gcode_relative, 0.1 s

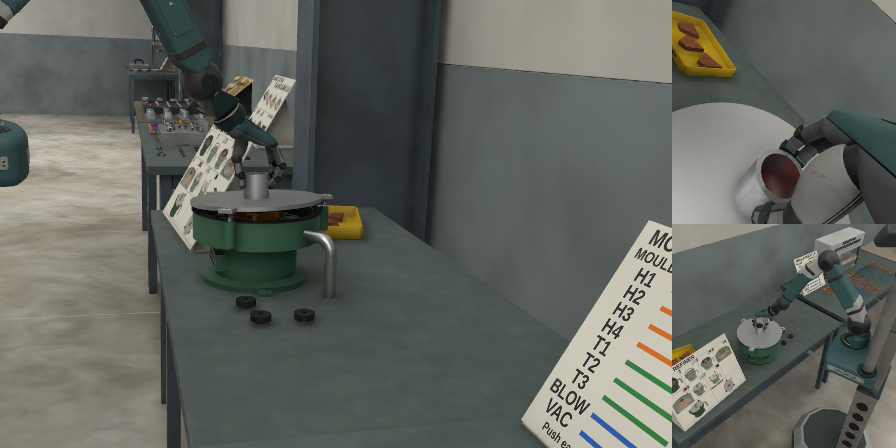R 592 56 206, 5 6 -100, 100 -1 5, 41, tips 16 18 124, 24 76 125, 6 73 125. Base. Camera 7 -1385 482, 46 86 -23, 89 -46 4

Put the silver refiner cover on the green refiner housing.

G91 G1 X0.6 Y0.2 Z-0.1 A0.0 B0.0 C0.0 S26.7
